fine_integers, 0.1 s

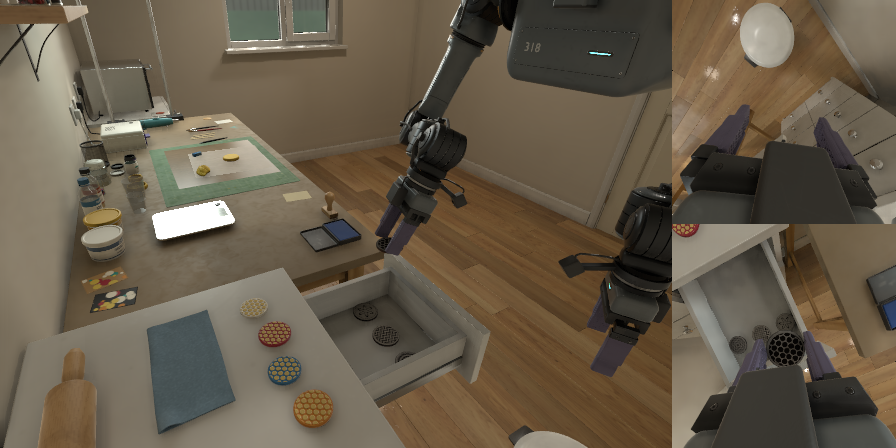R 432 -45 163, 40 -12 -91, -27 -96 1, 54. L 250 298 101, 4 -1 -100, 84 55 3, 94. Base. Camera 836 466 572, -42 -76 -50, -88 48 1
43224,-4490,16319,29795,-4024,6571,5419,25037,29769,10125,14734,27253,188,9400,0,0,0

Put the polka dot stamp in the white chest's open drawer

45546,-3372,13718,29835,-3901,6590,4600,25084,29799,10140,14732,27251,194,9400,1,-3,0
